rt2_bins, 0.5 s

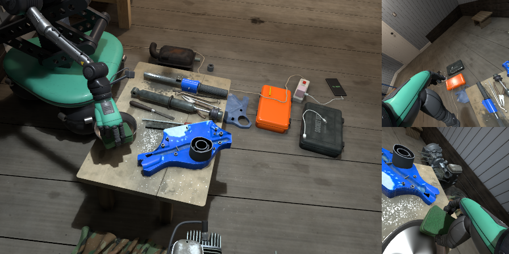R 353 -515 82, 0 -1 -100, 50 -86 1, 48, tips 15 11 125, 24 74 126, 7 75 126, -10 40 65, -22 39 58. L 592 -76 426, 0 0 -100, -100 0 0, 96, tips 15 12 123, 21 -106 124, 4 -106 125, -13 -107 122, -28 -104 102. Camera 590 -1219 929, 1 68 -74, 99 8 8

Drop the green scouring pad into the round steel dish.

0 113 178 129 128 128 128 167 128 128 128 128 128 128 128 128 128 128 128 128 128 128 128 128 128 128 128 128 128 0 128 128 128 128 128 128 128 128 128 128 128 128 128 128 128
